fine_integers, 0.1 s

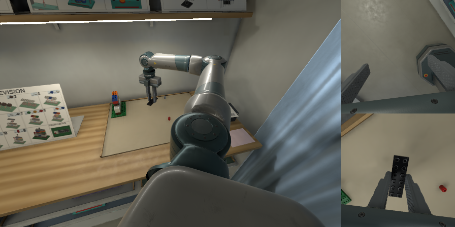R 401 -697 97, 0 0 -100, -99 14 0, 31. L 495 489 425, 0 0 -100, 0 -100 0, 128. Base. Head -72 41. Camera 78 -81 579, 23 -72 -66, -95 -30 0
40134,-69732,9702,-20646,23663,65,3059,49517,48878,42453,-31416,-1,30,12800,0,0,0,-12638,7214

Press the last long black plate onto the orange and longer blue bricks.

46804,-68091,12611,-22922,21497,18,39,49509,48869,42456,-31425,-1,50,12800,4,-5,1,-12636,7213
